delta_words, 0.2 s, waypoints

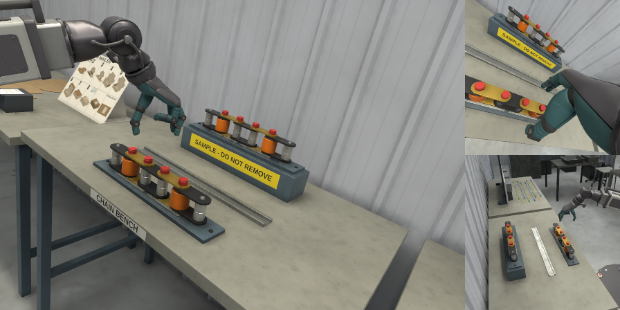R -132 254 759, 0 100 0, 81 0 59, 85, tips 15 -3 122, 24 97 121, 6 97 123, -9 32 79, -18 32 70. Base. Camera 1311, 7 35 94, 98 -21 0

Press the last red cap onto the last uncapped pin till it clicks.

done
